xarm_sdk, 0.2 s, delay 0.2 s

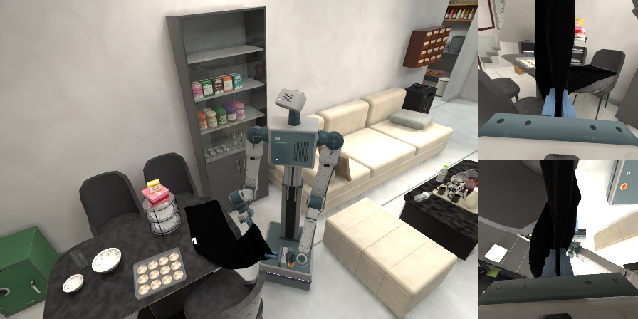R 551 -156 1068, 26 49 -83, -96 10 -25, 6. L 547 -82 851, 0 -100 -7, -100 0 0, 9. Camera 1448 114 2162, -79 -28 -55, -28 96 -8
right.set_servo_cartesian([550.5, -156.1, 1067.6, -163.5, 30.1, -87.3])
right.set_gripper_position(49)
left.set_servo_cartesian([547.4, -81.7, 851.2, -178.2, -85.8, -91.6])
left.set_gripper_position(72)

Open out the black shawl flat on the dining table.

right.set_servo_cartesian([600.3, -179.1, 1067.8, -163.1, 30.2, -90.6])
right.set_gripper_position(55)
left.set_servo_cartesian([558.8, -86.6, 875.6, -179.2, -85.9, -90.7])
left.set_gripper_position(34)
